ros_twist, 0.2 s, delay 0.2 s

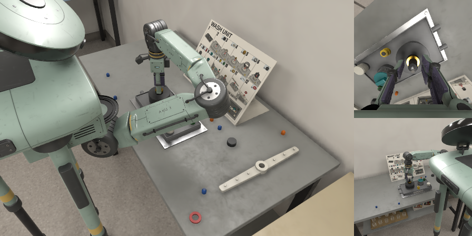R 534 214 118, 0 0 -100, 51 86 0, 42. Base. Camera 134 -634 824, 36 63 -69, 87 -50 0

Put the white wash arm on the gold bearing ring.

twist: {linear: {x: 0.015, y: -0.043, z: 0.133}, angular: {x: 0.00, y: 0.00, z: -0.68}}
gripper: {position: 0.042}
cmd_vel: {linear: {x: 0.000, y: 0.000}, angular: {z: 0.00}}
